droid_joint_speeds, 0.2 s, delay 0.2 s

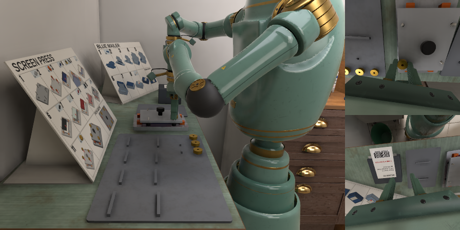R joints 74 72 -65 133 126 -118 92, 360 -299 162, 0 0 -100, -13 99 0, 40. L joints 58 16 -71 113 109 -140 -52, 365 25 57, 0 0 -100, -17 -99 0, 26. Torso joints 303. Base. Camera 429 877 334, -6 -95 -31, -100 5 5

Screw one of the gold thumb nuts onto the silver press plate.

[-0.02, 0.00, 0.00, -0.01, -0.02, 0.01, -0.02, 0.64, 0.01, -0.01, -0.02, -0.04, -0.03, 0.05, -1.49, 0.79, 0.004, 0.000, 0.000, 0.00]
